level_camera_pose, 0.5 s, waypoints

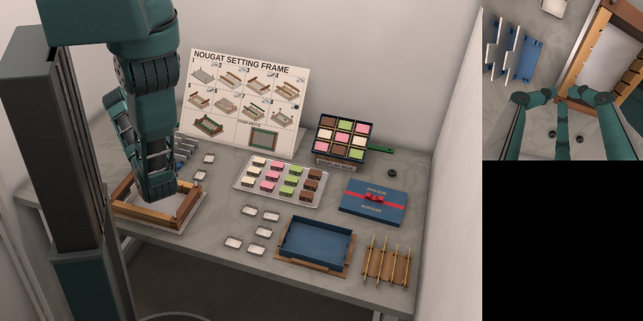R -290 914 1139, 3 100 -4, -44 -3 -90, 22, tips 0 -19 153, 16 10 152, -17 10 153. Base. Camera 1012, 0 63 78, 100 0 0
R428728535503600496456497410022t500500500i500500500m500500500 B500500500

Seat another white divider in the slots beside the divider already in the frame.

R435728552501600499409501459022 B500500501
